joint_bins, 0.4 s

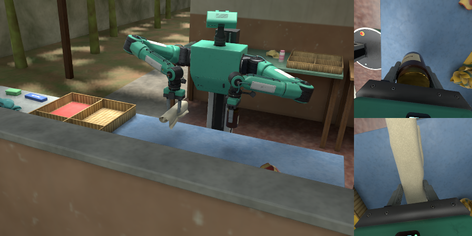R joints 111 28 -111 103 106 -76 70, 557 -88 162, 0 -1 -100, 0 100 -1, 51. L joints 82 51 -74 114 90 -101 -28, 527 237 167, 0 0 -100, 100 0 0, 64. Torso joints 554. Base. Camera 2156 605 903, -84 -35 -41, -40 92 2

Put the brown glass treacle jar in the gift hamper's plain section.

128 128 128 128 128 128 128 113 128 128 128 128 128 128 128 129 128 128 118 128
